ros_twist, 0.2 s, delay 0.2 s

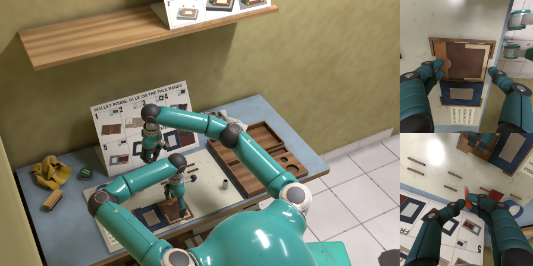R 603 8 153, 0 0 -100, -33 94 0, 2, tips 0 -10 145, 12 9 146, -12 10 146. L 437 9 48, 1 0 -100, -99 13 -1, 82, tips 0 50 146, 12 -49 147, -12 -49 147. Base. Camera -545 652 1524, 58 -44 -68, -57 -82 4

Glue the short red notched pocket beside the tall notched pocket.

right_twist: {linear: {x: 0.002, y: 0.057, z: 0.032}, angular: {x: 0.10, y: -0.09, z: 0.00}}
right_gripper: {position: 0.000}
right_thumb: {thumb_x: 0.000, thumb_y: 0.000, thumb_z: 0.000}
right_index: {index_x: 0.000, index_y: 0.000, index_z: 0.000}
right_middle: {middle_x: 0.000, middle_y: 0.000, middle_z: 0.000}
left_twist: {linear: {x: -0.039, y: 0.070, z: 0.058}, angular: {x: 0.03, y: 0.03, z: -0.93}}
left_gripper: {position: 0.083}
left_thumb: {thumb_x: 0.000, thumb_y: 0.000, thumb_z: 0.000}
left_index: {index_x: 0.000, index_y: 0.000, index_z: 0.000}
left_middle: {middle_x: 0.000, middle_y: 0.000, middle_z: 0.000}
cmd_vel: {linear: {x: 0.000, y: 0.000}, angular: {z: 0.00}}
